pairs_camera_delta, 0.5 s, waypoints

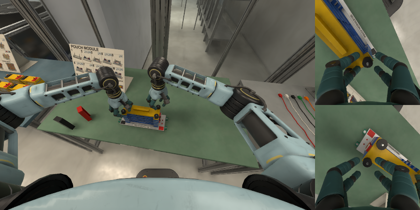R 4 -6 571, 0 58 82, -89 36 -26, 32, tips 19 -24 131, 19 24 131, -19 25 131, -19 -25 131. L -185 30 569, 0 58 81, -69 59 -42, 33, tips 19 25 132, 19 -25 131, -19 -25 131, -19 24 131. Base. Head 0 54. Camera 623, 0 -58 -82

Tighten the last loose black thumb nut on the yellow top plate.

R: position x=-5 y=-5 z=+0 rotation rx=-0.2 ry=-39.3 rz=-55.5 grip=-1 thumb thumb_x=+0 thumb_y=+0 thumb_z=+0 index index_x=+0 index_y=+0 index_z=+0 middle middle_x=+0 middle_y=+0 middle_z=+0 ring ring_x=+0 ring_y=+0 ring_z=+0 | L: position x=+4 y=-11 z=-20 rotation rx=+0.0 ry=-29.2 rz=-41.1 grip=-1 thumb thumb_x=+0 thumb_y=+0 thumb_z=+0 index index_x=+0 index_y=+0 index_z=+0 middle middle_x=+0 middle_y=+0 middle_z=+0 ring ring_x=+0 ring_y=+0 ring_z=+0 | base forward=+0 left=+0 turn_left=+0.0
